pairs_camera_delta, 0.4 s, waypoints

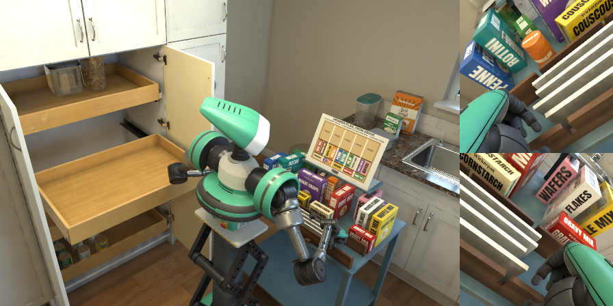R 498 445 1816, -3 87 49, 74 -31 59, 11, tips 15 28 124, 15 65 125, 6 44 74, -10 40 66, -22 39 60. L 125 221 2167, -4 86 51, -74 32 -59, 11, tips 15 -28 124, 15 -65 125, 6 -44 74, -10 -40 66, -21 -39 60. Base. Camera 2153, 4 -86 -50

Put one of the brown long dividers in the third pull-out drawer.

R: position x=+0 y=+5 z=+3 rotation rx=+0.1 ry=+0.1 rz=+0.0 grip=-2 thumb thumb_x=+0 thumb_y=+3 thumb_z=+0 index index_x=+0 index_y=-2 index_z=+0 middle middle_x=+0 middle_y=+0 middle_z=-1 ring ring_x=+0 ring_y=+0 ring_z=+0 little little_x=+0 little_y=+0 little_z=+0 | L: position x=+0 y=+6 z=+4 rotation rx=+0.1 ry=+0.0 rz=+0.0 grip=-1 thumb thumb_x=+0 thumb_y=-3 thumb_z=+0 index index_x=+0 index_y=+2 index_z=+0 middle middle_x=+0 middle_y=+0 middle_z=-1 ring ring_x=+0 ring_y=+0 ring_z=+0 little little_x=+0 little_y=+0 little_z=+0 | base forward=+0 left=+0 turn_left=+0.0
